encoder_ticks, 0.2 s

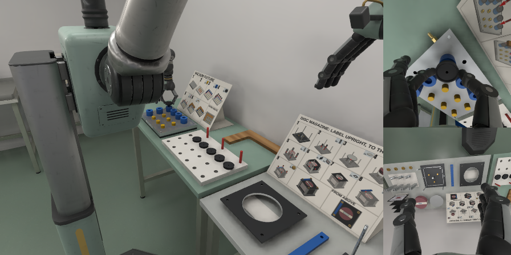R joints -3 145 -3 88 -84 55 1, 402 -537 499, 0 0 -100, 0 100 0, 126, tips 0 -75 145, 23 74 147, 0 74 147, -23 74 147. L joints 93 56 -125 50 -65 22 -138, 537 624 78, 0 0 -100, 71 -71 0, 43, tips 0 31 145, 23 -78 145, 0 -30 146, -23 -78 145. Torso joints 847. Base. Camera -68 -729 622, 45 77 -45, 87 -50 1
2012,3692,2014,3051,1092,2670,2064,126,0,-75,145,23,74,147,0,74,147,-23,74,147,3106,2691,628,2611,1307,2295,483,43,0,31,145,23,-78,145,0,-30,146,-23,-78,145,847,0,0,2048

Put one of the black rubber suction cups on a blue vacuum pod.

2012,3692,2014,3051,1092,2670,2064,126,0,-75,145,23,74,147,0,74,147,-23,74,147,3101,2686,629,2608,1310,2296,486,28,0,16,141,23,-78,145,0,-7,139,-23,-77,145,847,0,0,2048
